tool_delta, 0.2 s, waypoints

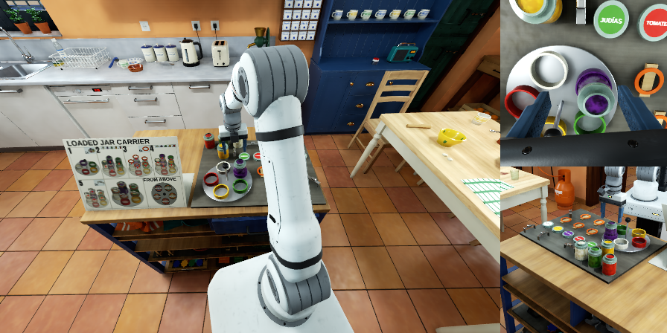R -68 538 602, 0 100 1, 98 0 18, 76. Camera 686, 0 73 68, 100 0 0

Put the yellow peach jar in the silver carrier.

R537481498500499498500
